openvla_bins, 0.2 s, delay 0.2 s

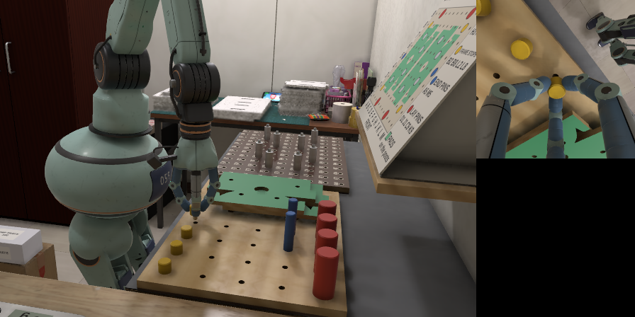R -86 98 874, -3 95 32, -12 -32 94, 15, tips 0 -15 146, 14 9 146, -13 7 146. Base. Camera 1311, 3 -95 -32

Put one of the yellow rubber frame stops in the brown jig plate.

143 107 146 128 128 128 1 128 128 128 128 128 128 128 128 128 128 128 128
